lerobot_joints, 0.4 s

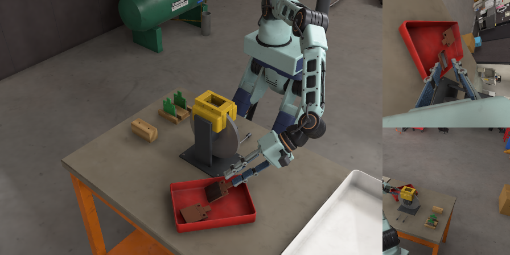R joints -56 71 -17 55 -45 58 20, 655 368 881, 67 -44 -60, 50 -33 80, 34. Torso joints 355. Camera 1369 983 1839, -51 -58 -63, -74 67 -2
{"j1.pos": -56.1, "j2.pos": 71.1, "j3.pos": -17.3, "j4.pos": 54.7, "j5.pos": -44.6, "j6.pos": 57.6, "j7.pos": 19.9, "grip.pos": 25, "t1.pos": 355.0}

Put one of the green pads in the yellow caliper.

{"j1.pos": -55.9, "j2.pos": 62.2, "j3.pos": -16.8, "j4.pos": 58.1, "j5.pos": -42.5, "j6.pos": 61.3, "j7.pos": 17.4, "grip.pos": 36, "t1.pos": 355.0}
